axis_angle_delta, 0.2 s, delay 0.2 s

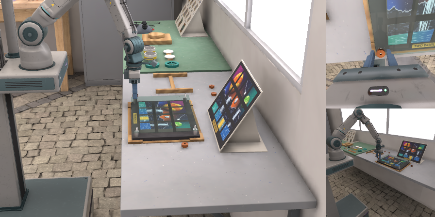R 508 -166 60, 0 0 -100, -1 -100 0, 34. Base. Camera 499 -2001 822, 7 91 -41, 100 -7 0

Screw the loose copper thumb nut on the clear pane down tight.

position: 0.0 0.0 0.1; rotation: 0.00 0.01 1.00 55.4
base: 0.0 0.0 0.0
